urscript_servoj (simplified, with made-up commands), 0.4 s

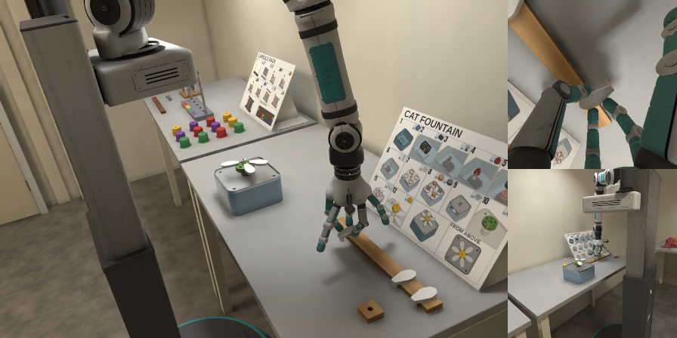R joints 42 72 96 0 11 -131, 405 -315 68, 0 0 -100, 2 100 0, 30, tips 0 -17 147, 112 -36 130, 14 21 150, -15 23 150, -86 -28 147. Torso joints 973. Base. Camera -122 -983 686, 36 82 -45, 87 -46 -14
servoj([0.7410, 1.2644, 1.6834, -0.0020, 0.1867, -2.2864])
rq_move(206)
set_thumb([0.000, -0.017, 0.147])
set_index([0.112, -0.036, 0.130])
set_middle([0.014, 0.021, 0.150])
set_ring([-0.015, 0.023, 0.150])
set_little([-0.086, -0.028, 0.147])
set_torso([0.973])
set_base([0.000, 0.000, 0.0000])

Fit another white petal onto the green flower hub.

servoj([0.6072, 1.2183, 1.8781, 0.0521, 0.0420, -2.2901])
rq_move(230)
set_thumb([0.000, -0.012, 0.145])
set_middle([0.012, 0.015, 0.148])
set_ring([-0.014, 0.019, 0.148])
set_little([-0.086, -0.028, 0.146])
